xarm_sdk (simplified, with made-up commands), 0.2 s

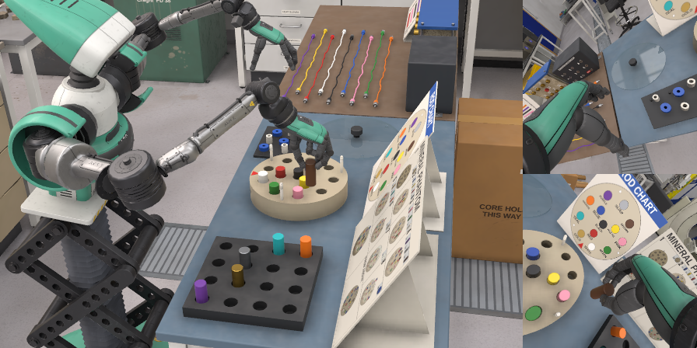R 616 -74 169, -1 0 -100, 95 33 -1, 17, tips 15 30 124, 24 63 125, 6 63 125, -10 42 56, -22 41 51. L 430 444 182, 0 0 -100, -99 -13 0, 96, tips 15 12 123, 21 -106 124, 4 -106 125, -13 -107 122, -28 -104 102. Base. Camera 849 -1540 1039, -20 83 -52, 98 20 -5
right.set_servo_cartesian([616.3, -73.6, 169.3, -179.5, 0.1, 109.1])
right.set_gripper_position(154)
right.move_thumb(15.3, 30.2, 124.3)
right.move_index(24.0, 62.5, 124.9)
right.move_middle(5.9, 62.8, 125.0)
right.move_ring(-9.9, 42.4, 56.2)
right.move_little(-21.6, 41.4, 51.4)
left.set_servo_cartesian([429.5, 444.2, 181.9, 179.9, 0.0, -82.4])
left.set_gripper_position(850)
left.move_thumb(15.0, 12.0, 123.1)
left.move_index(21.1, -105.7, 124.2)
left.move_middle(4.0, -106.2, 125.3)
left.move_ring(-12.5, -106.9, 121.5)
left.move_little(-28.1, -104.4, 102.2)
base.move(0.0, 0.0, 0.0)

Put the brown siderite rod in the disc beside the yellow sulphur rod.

right.set_servo_cartesian([627.4, -19.7, 160.9, -179.5, 0.1, 112.6])
right.set_gripper_position(18)
right.move_thumb(16.3, 43.3, 120.3)
right.move_index(23.0, 56.6, 122.9)
right.move_middle(5.8, 57.0, 122.1)
right.move_ring(-10.1, 42.7, 56.1)
right.move_little(-21.2, 41.4, 51.3)
left.set_servo_cartesian([429.3, 444.5, 181.6, 179.9, -0.1, -82.4])
base.move(0.0, 0.2, 0.0)
